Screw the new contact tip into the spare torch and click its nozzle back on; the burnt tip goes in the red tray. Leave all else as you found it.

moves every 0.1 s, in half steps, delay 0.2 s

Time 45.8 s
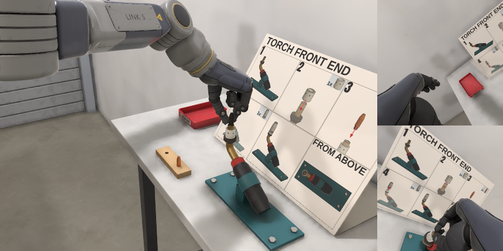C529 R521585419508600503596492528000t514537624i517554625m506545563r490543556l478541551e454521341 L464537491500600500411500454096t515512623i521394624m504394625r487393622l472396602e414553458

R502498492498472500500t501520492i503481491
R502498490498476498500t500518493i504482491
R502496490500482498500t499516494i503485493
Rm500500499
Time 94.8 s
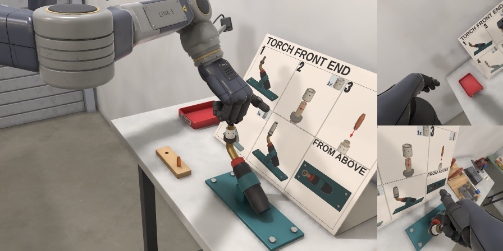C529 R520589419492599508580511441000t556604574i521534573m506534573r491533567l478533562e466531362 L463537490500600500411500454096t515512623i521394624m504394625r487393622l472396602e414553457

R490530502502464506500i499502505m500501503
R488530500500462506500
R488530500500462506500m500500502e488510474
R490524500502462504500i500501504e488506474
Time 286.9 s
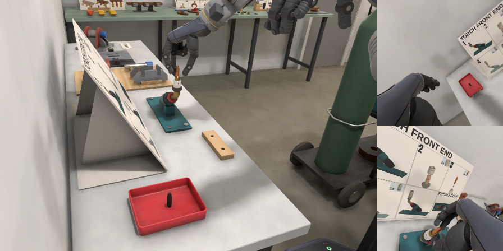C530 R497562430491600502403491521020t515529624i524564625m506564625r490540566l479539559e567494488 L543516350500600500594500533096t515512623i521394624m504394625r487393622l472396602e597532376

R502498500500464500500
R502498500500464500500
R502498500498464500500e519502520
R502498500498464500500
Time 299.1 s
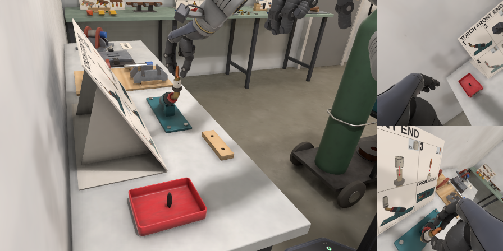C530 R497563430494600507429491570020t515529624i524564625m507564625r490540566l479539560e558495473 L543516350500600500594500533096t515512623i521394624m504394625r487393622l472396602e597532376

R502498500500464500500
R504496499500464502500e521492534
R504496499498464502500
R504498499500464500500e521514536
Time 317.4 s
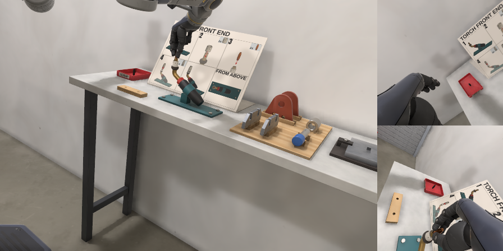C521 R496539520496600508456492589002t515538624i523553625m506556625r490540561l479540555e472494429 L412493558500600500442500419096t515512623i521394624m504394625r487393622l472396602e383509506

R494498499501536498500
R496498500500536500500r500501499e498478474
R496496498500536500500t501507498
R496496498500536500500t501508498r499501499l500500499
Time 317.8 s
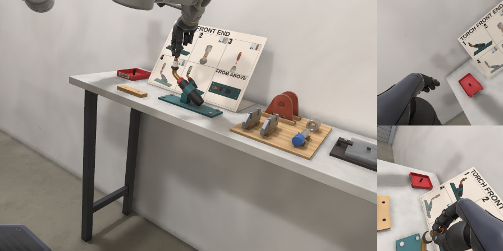C521 R496540520499600509482491598002t515538624i523553625m506556625r490541559l478541553e471493420 L413493558500600500442500419096t515512623i521394624m504394625r487393622l472396602e383509506

R497498501500536500500i500498499m500495498r499501499l500501499
R497496501501538498500r500501498
R496498500501538498500t501506498m500496498r500501499
R496498500500536500500i499499500
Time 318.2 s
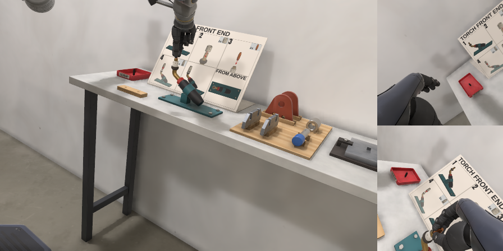C521 R496540520501600508509492599001t515538624i524553625m506556625r490542558l478541553e471487416 L412493558500600500442500419096t515512623i521394624m504394625r487393622l472396602e383509506

R496496500500536500500r500500501e500450513
R496496500500536500500l501499501
R496498500500536500500
R496498500500536500500
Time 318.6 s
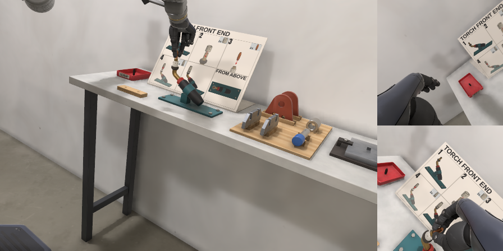C521 R496540520503600508533491594001t515539624i524553625m506556625r490543557l478542552e470477415 L412493558500600500442500419096t515512623i521394624m504394625r487393622l472396602e383509506

R496498500500538500500
R496498500500538500500e506510519
R496498498500536500500
R496498498500536500500
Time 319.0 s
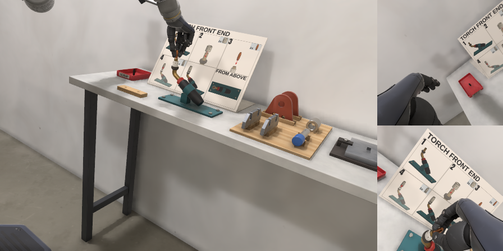C521 R496540520506600507560491580001t516539624i523554625m506556625r490542558l479541553e470470419 L412493558500600500442500419096t515512623i521394624m504394625r487393622l472396602e383509506

R496496500500538500500
R496496498501538498500t499505498
R498496499501536498500e504498536
R498496499500536500500
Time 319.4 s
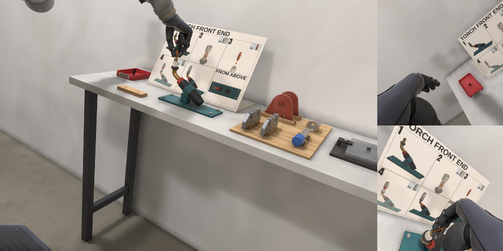C521 R496540520507600505580491560001t516539624i523554625m506556625r490542558l479541553e472472424 L413493558500600500442500419096t515512623i521394624m504394625r487393622l472396602e383509506

R496496498500536500500
R496498498500536500500e501498541
R496498498500536500500
R496496498498536499500
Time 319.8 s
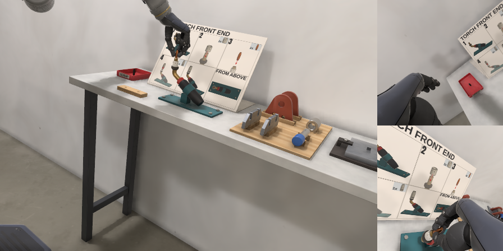C521 R496539520508600504592491539001t515539624i523554625m506556625r490542558l479541553e472472431 L412493558500600500442500419096t515512623i521394624m504394625r487393622l472396602e383509506

R496496498498536499500
R496496498500536500500
R496496498500536500500t500506499i499497499m500495498r500500499l500500499e495502545
R496498498500538500500t500507498i499496499l500501499
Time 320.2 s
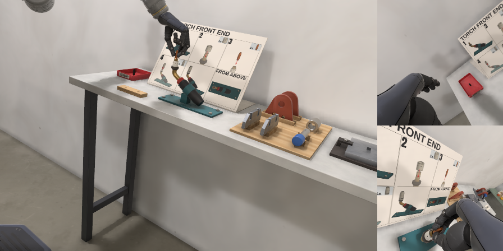C521 R496539520509600501599491509001t515539624i524554625m506556625r490542558l479541553e472473440 L413493559500600500442500419096t515512623i521394624m504394625r487393622l472396602e383509506

R496498498498536499500t501508497m500496498r500501498
R498498499500536500500t501508497l500501499e490498545
R498498499500536500500i499496498
R498498499500536500500
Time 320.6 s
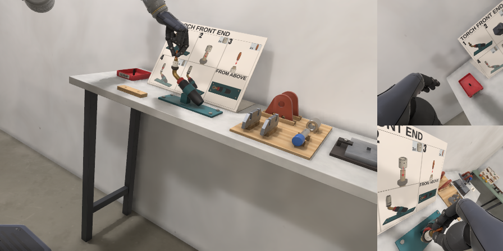C521 R496539520509600499598491481000t515539624i524554626m506555625r490542557l479541552e471474449 L412493558500600500442500419096t515512623i521394624m504394625r487393622l472396602e383509506

R498498499500536500500t500508498
R496498498500536500500
R497498496500534500500i499497499e488506536
R499498497498528499500
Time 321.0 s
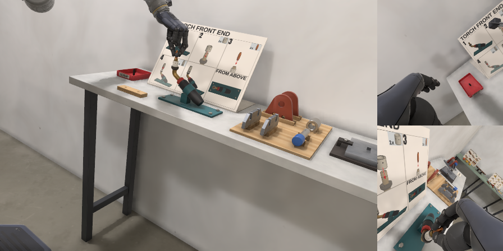C521 R496540521508600497589491455000t515539624i524553625m506555625r490543556l478542551e469475458 L412493558500600500442500419096t515512623i521394624m504394625r487393622l472396602e383509506

R497498496498520499500
R497498496500510500500
hold
R497498496500500500500
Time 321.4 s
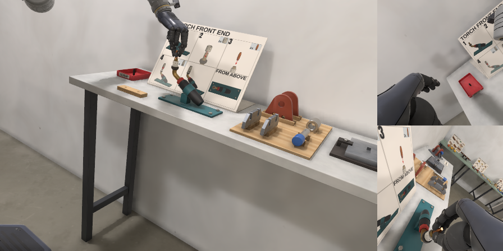C521 R496539521508600494577491437000t515539624i524554625m506555625r490543556l478542551e467476464 L412493559500600500442500419096t515512623i521394624m504394625r487393622l472396602e383509506

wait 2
Rt500504498i500500499m500500499r500499501l501499501
Rt500497499i500506500m500505500r500498506l501498505
Rt500491500i501510500m500509500r500498508l501498507
Rt500491501i500510501m500509501r500499504l500499504
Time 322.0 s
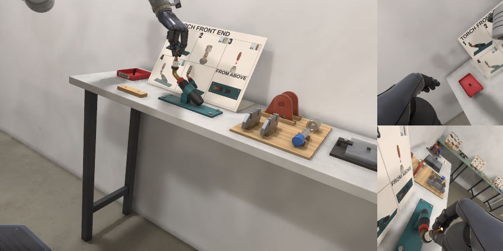C521 R496540521507600494576491436002t515538624i524554625m506555625r490542557l479541552e466477464 L412493558500600500442500419096t515512623i521394624m504394625r487393622l472396602e383509506

Rt500492501r500500502l500500502
Rt500497500i499502500r500500502l500500502
hold
Rt500501500
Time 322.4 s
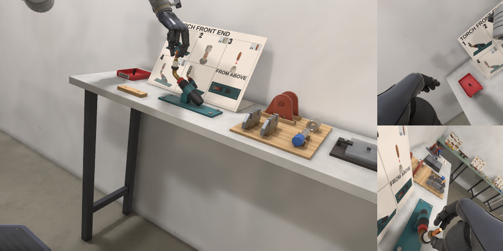C521 R496539520507600494576491436020t515530625i524564626m506564625r490541563l479540557e467477464 L413493558500600500442500419096t515512623i521394624m504394625r487393622l472396602e383509506

Rr500499501
hold
R496498498500492500500
R496498500500484500500
R496496498500474500500l500499500
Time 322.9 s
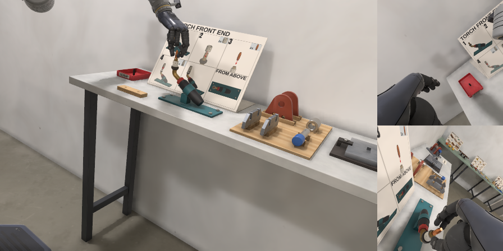C521 R496540520507600494576491436020t515529625i523564625m506565625r490540566l479540559e466477464 L413493558500600500442500419096t515512623i521394624m504394625r487393622l472396602e383509506

R497496496500468500500
R497498496500464500500
R495498497500464500500e508484468
R496498498500464500500
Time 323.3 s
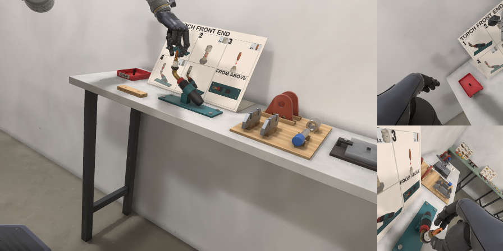C521 R496539520508600496587491451020t515529625i523564625m506565625r490540566l479539559e468475459 L412493558500600500442500419096t515512623i521394624m504394625r487393622l472396602e383509506

R496498498500464500500
R496498500500464500500
R496498500500464500500
R496498498500464500500
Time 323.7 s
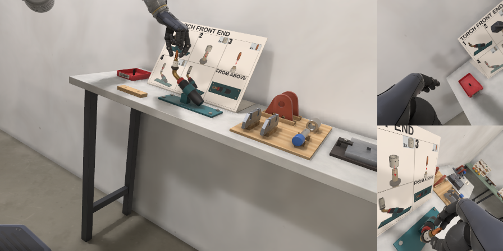C521 R496540520509600497596491474020t515529625i523564625m506565625r490540566l479539559e470472451 L412493558500600500442500419096t515512623i521394624m504394625r487393622l472396602e383509506

R496498498500464500500e504492462
R496498498501464498500
R496498498502464501500
R496498500502464501500e501496464
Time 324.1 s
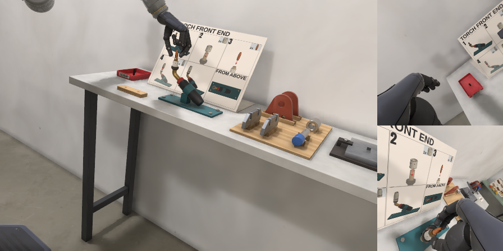C521 R496539520509600500599491504020t515529625i523564625m506565625r490540566l479539559e471471443 L413493558500600500442500419096t515512623i521394624m504394625r487393622l472396602e383509506

R496498498500464500500
R498496499500464500500
R498496499500464500500
R497498496501464498500
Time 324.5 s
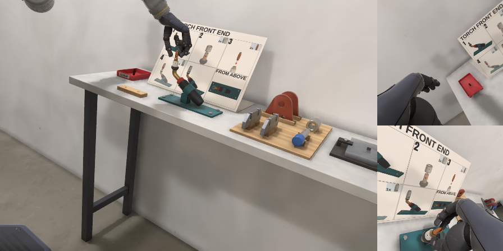C521 R496540520509600502594491532020t515529625i523564625m506565625r490540566l479539559e472470434 L413493558500600500442500419096t515512623i521394624m504394625r487393622l472396602e383509506

R497498496503464499500e497500467
R498498499502464501500
R498498499499464502500
R496498498500464500500
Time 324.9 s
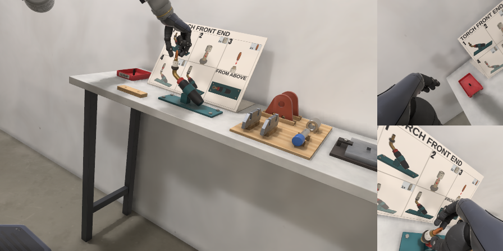C521 R496539520508600505582491556020t515529625i523564625m506565625r490540566l479539559e471470426 L413493558500600500442500419096t515512623i521394624m504394625r487393622l472396602e383509506

R496498498500464500500
R497500496500464500500e497506480
R499500497500464500500
R499498497500464500500
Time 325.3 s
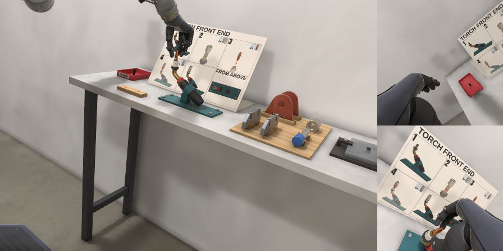C521 R496539520506600506564491577020t515529625i523564625m506565625r490540566l479539559e471471420 L413493558500600500442500419096t515512623i521394624m504394625r487393622l472396602e383509506

R498498499500464500500
R498498499500464500500
R496498500500464500500e503540495
R496498498501464498500
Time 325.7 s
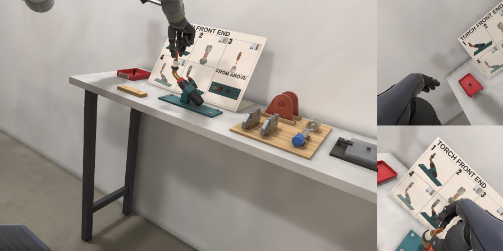C521 R496539519503600508541492591020t515529625i523564625m506565625r490540566l479539559e470475416 L412493558500600500442500419096t515512623i521394624m504394625r487393622l472396602e383509506

R498498499501462498500
R498500499500462500500
R498498499500464500500
R498498499498464499500e504524522
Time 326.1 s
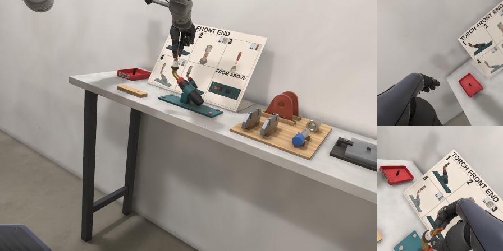C521 R496539519502600509518491598020t515529625i523564625m506565625r490540566l479539559e471484415 L412493558500600500442500419096t515512623i521394624m504394625r487393622l472396602e382509506

R498498499498464499500
R497496501500462500500
R497498501500462500500
R498500499500464500500e505506539
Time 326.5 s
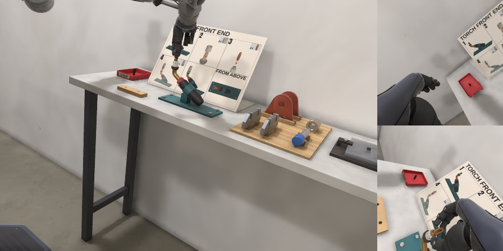C521 R496540519499600508490492599020t515529625i523564625m506565625r490540566l479539559e471490419 L413493558500600500442500419096t515512623i521394624m504394625r487393622l472396602e383509506

R498498499500464500500
R498498499501464498500
R497500501501464498500
R497498501498464499500
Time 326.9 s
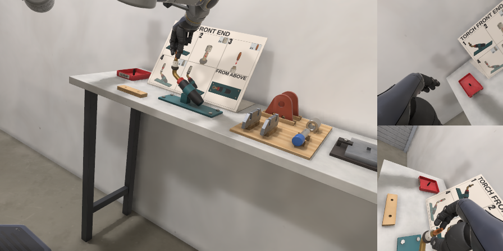C521 R496539519496600508463491593020t515529625i523564625m506565625r490540566l479539559e472492427 L413493558500600500442500419096t515512623i521394624m504394625r487393622l472396602e383509506

R497496501498466499500
R498496499500472500500
R496498498500480500500
R496498498498490499500
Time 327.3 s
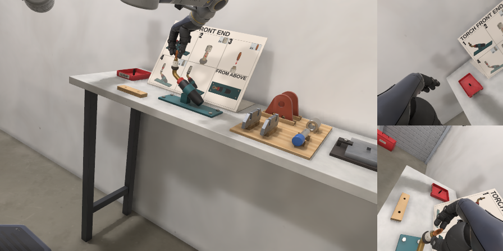C521 R496539520495600507437491577020t515529625i523564625m506565625r490540566l479539559e473493437 L413493558500600500442500419096t515512623i521394624m504394625r487393622l472396602e383509506

hold
R496498500500500500500
hold
Rt500505500i500497500m500496500
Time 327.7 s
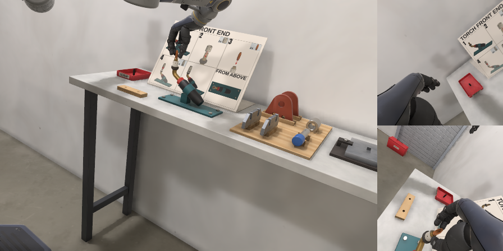C521 R497539519494600506430492570020t515529625i523564625m506565625r490540566l479539559e472492441 L412493558500600500442500419096t515512623i521394624m504394625r487393622l472396602e383509506

Rt500506500i500496500m500495500
R496500498i500496500m500495500
Rt500505500i500496500m500495500
Rt500505500i500496500m500495500
Rt500505500i500495500m500495500
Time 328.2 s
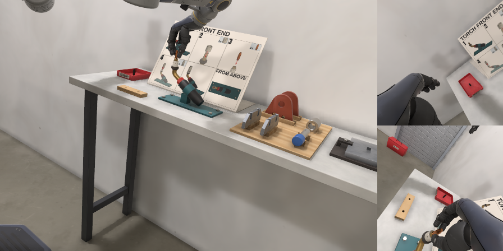C521 R496539520494600506430491570013t515534625i523561625m506561625r490540566l479539559e472492441 L413493558500600500442500419096t515512623i521394624m504394625r487393622l472396602e383509506

Rt500501500i500495500m500494500
R496498500i500495500m500500499
Ri500495500
Rt500508498i500499499m500496498
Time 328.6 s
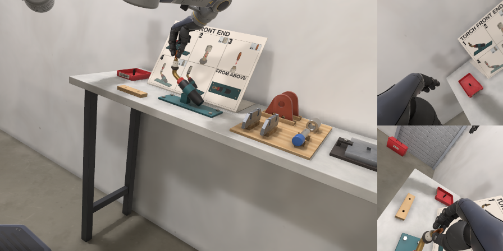C521 R497539520494600506430491571004t515537625i523556625m506556626r490540566l479539559e472492441 L413493558500600500442500419096t515512623i521394624m504394625r487393622l472396602e383509506

Rt500512496i499499498m500493498r500501498l500501498
Rt500510497i500500499m500494499r500500497l501500497
Rl501500497
Rt500508498i500499500r500500497l501500498
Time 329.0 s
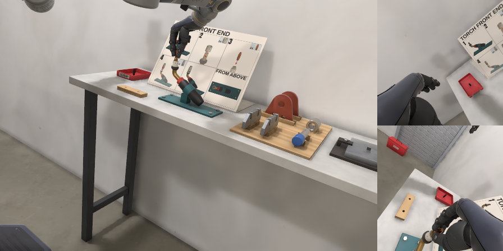C521 R497539520494600506430491571001t515538625i523553625m506556626r490540565l479539559e472492441 L413493558500600500442500419096t515512623i521394624m504394625r487393622l472396602e383509506

Rr500500497l500500498
hold
Rr500501498l500501498
hold
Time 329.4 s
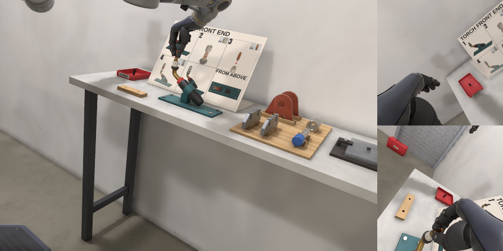C521 R497539520494600506430491571001t516538625i524553625m506556626r491540562l479539556e472492441 L413493558500600500442500419096t515512623i521394624m504394625r487393622l472396602e383509506

hold
R496498500500508500500r499501499l500501499e501496494
R496498500500516500500e500496478
R496500500500526500500
R496500500500534500500
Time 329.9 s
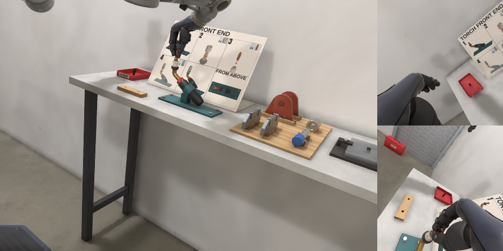C521 R497539520494600506431491572001t516538625i524553625m506556626r490541560l479540554e472492440 L413493558500600500442500419096t515512623i521394624m504394625r487393622l472396602e383509506

R496498500500536500500
R496498500500536500500
R496498500501536498500
R496498500501536498500e497492462
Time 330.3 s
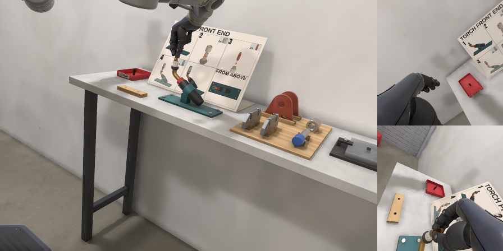C521 R496539520495600507450492586001t516538625i524553625m506556626r490541559l478541553e473493431 L412493558500600500442500419096t515512623i521394624m504394625r487393622l472396602e383509506

R496498500502536501500
R496498500502536501500
R496500500500536500500
R496498500498536499500e499474481
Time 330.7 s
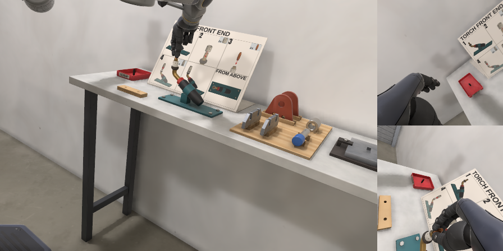C521 R496539520498600508475491596001t516538625i524553625m506556626r490541559l478541553e472492422 L412493558500600500442500419096t515512623i521394624m504394625r487393622l472396602e383509506

R496498500498536499500
R496498500500536500500
R496498498501536498500
R496498498501536498500e497450496
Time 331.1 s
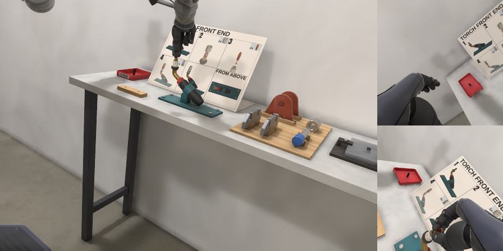C521 R496539520501600508506492600001t516538625i524553625m506556626r490541559l478541553e471487417 L412493558500600500442500419096t515512623i521394624m504394625r487393622l472396602e383509506

R496498498500536500500
R496498500500538500500
R496498500500538500500
R496498500502536501500e499472515
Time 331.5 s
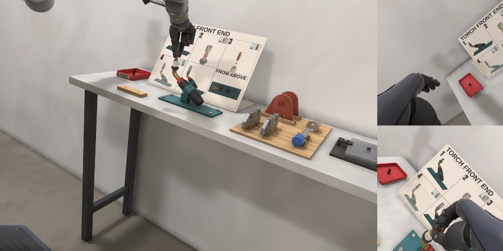C521 R496539520503600508532492594001t516539625i524554625m507556627r490541559l478541553e470476415 L412493558500600500442500419096t515512623i521394624m504394625r487393622l472396602e383509506

R494498499502536501500e502494510
R495500497500538500500m499494497
R496500500500538500500
R496498500500536500500t500508497i499498499m500492496r500501499e506508523
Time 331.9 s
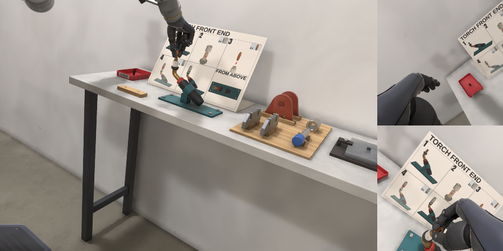C521 R496539520505600507557491582001t516539625i524554625m506557627r490541559l478541553e470470418 L413493558500600500442500419096t515512623i521394624m504394625r487393622l472396602e383509506

R496498500500536500500t500507498m500494497
R497498501500536500500
R497498501500538500500t499506498
R497498501500538500500
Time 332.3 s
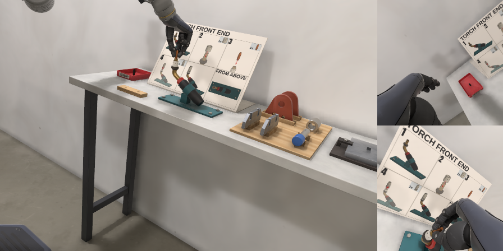C521 R496540520507600506577491563000t516540625i524554625m506556626r490542558l478541553e471470422 L413493558500600500442500419096t515512623i521394624m504394625r487393622l472396602e383509506

R497498501500536500500
R498498499500536500500e502498539
R498498499498536499500
R498498499498536499500
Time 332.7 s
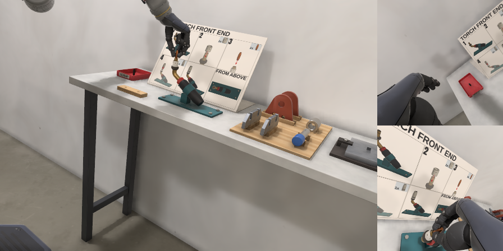C521 R496540520508600504592491539001t515539625i523554625m506556626r490542558l478541553e472471430 L412493558500600500442500419096t515512623i521394624m504394625r487393622l472396602e383509506

R498498499500536500500
R498498499500536500500
R498498499500536500500e497504546
R498498499500536500500
